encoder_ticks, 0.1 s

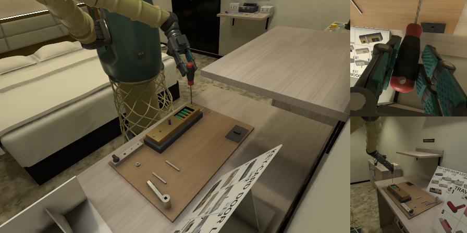R joints 125 16 69 131 -114 -79 -61, 591 97 257, 72 1 -70, -1 100 0, 33. Torso joints 604. Base. Camera 1304 -265 620, -74 29 -61, 42 90 -9
3469,2227,2837,3541,752,1143,1353,33,604,0,0,2048

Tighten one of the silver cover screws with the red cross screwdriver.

3457,2270,2831,3566,697,1212,1274,20,605,0,0,2048
